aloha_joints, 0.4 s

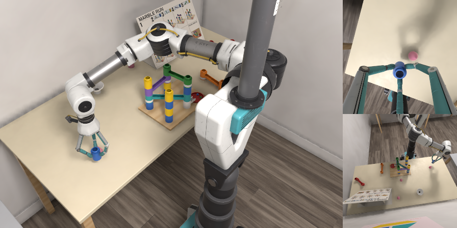R joints 91 -6 -111 68 -83 70 -10, 478 202 845, 1 0 -100, -12 -99 0, 31, tips 0 -22 198, 18 11 199, -19 11 198. Torso joints 380. Base. Camera -281 580 1873, 47 -52 -71, -74 -67 0
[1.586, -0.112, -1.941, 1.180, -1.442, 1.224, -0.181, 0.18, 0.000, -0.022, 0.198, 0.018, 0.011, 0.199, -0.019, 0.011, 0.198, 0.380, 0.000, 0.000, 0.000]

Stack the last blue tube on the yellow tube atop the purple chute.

[1.689, 0.139, -1.912, 1.404, -1.421, 1.266, -0.227, 0.09, 0.000, -0.008, 0.194, 0.001, 0.000, 0.193, -0.002, 0.001, 0.192, 0.380, 0.000, 0.000, 0.000]
